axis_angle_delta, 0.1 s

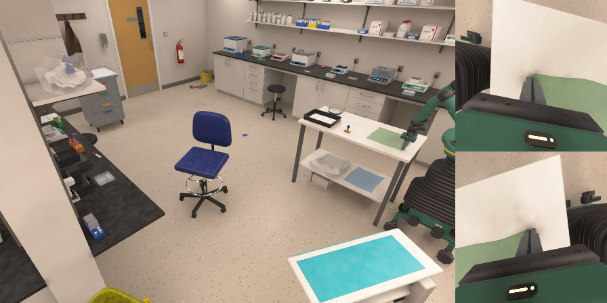R 415 -195 13, 4 0 -100, -100 -1 -4, 3. L 413 115 13, 4 0 -100, 100 0 4, 3. Base. Camera 2 2653 1261, 62 -57 -54, -68 -74 0

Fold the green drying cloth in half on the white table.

right position: 0.5 0.0 -0.2; rotation: 0.55 0.83 0.08 0.1; gripper: 0.1
left position: 0.4 0.1 -0.3; rotation: -0.45 0.87 0.18 0.1; gripper: 0.1
base: 0.0 0.0 0.0
